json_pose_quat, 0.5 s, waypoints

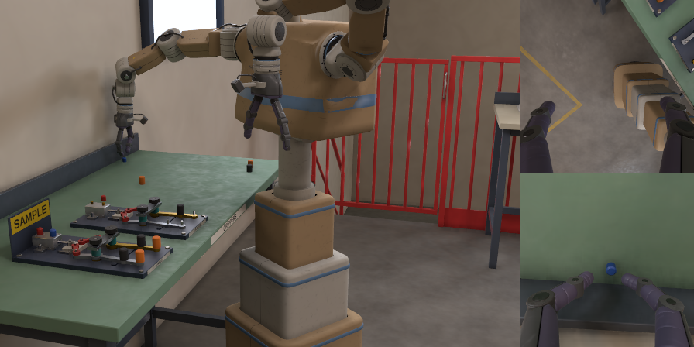R 225 -730 901, 4 -6 -100, 77 64 -1, 34, tips 0 -25 146, 0 26 146. L 338 313 1154, 0 0 -100, 0 -100 0, 126, tips 0 75 146, 0 -74 147. Base. Camera 1175 1456 1472, -56 -78 -27, -81 58 0
{"right": {"position": [0.225, -0.730, 0.901], "rotation": [0.031, 0.426, 0.904, -0.018], "gripper": 0.034, "thumb": [0.000, -0.025, 0.146], "index": [0.000, 0.026, 0.146]}, "left": {"position": [0.338, 0.313, 1.154], "rotation": [0.000, -1.000, 0.000, 0.000], "gripper": 0.126, "thumb": [0.000, 0.075, 0.146], "index": [0.000, -0.074, 0.147]}, "base": [0.000, 0.000, 0.000]}

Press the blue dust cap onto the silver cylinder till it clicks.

{"right": {"position": [0.226, -0.729, 0.900], "rotation": [0.032, 0.426, 0.904, -0.020], "index": [0.000, 0.025, 0.146]}, "left": {"position": [0.338, 0.313, 1.153]}, "base": [0.000, 0.000, 0.001]}
